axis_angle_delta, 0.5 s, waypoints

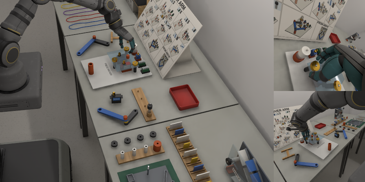R 564 176 63, 0 0 -100, 70 -71 0, 35, tips 12 15 104, 18 63 105, 4 63 105. Camera 353 -1159 1134, 14 69 -71, 99 -16 4

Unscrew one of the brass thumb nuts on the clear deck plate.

position: 0.0 0.0 -0.1; rotation: -0.24 0.44 0.87 0.1; gripper: 2.3; thumb: 0.0 0.7 0.0; index: 0.0 -0.7 0.0; middle: 0.0 -0.8 0.0
